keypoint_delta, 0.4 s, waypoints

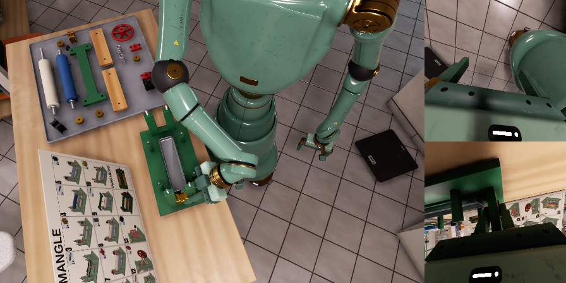R -69 850 212, -73 64 -24, 31 0 -95, 23. L 470 1244 519, 0 100 -1, -94 0 33, 110. Base. Camera 1765, 1 91 42, 100 -1 0

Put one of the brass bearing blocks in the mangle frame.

R499504501497500512507500484 L500500499500499502500500502 B500500500
